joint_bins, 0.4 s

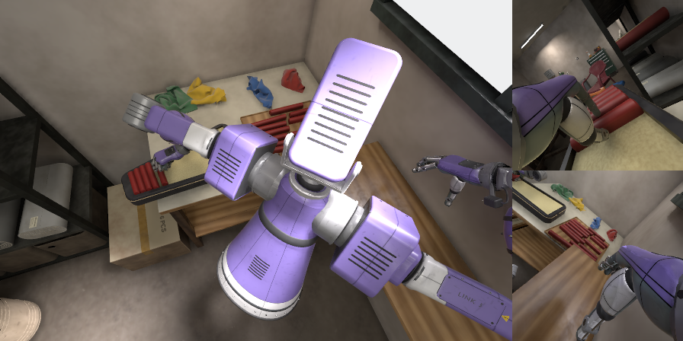R joints 68 93 -15 124 125 -79 -24, 331 -270 372, 0 0 -100, 47 88 0, 96, tips 15 -12 123, 21 106 124, 4 106 125, -13 107 122. L joints 73 110 -112 114 60 -93 172, -26 587 82, -40 19 -90, 81 -39 -44, 15, tips 15 -26 125, 15 -67 125, 6 -45 63, -10 -43 55. Torso joints 453. Base. Camera -229 -63 1006, 41 30 -86, 60 -80 0

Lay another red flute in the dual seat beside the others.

128 128 128 128 128 128 128 255 128 128 128 128 128 128 128 128 128 128 128 128 128 129 128 128 128 128 128 50 128 129 128 128 128 128 128 129 135 128 130 135 128 128 128 128
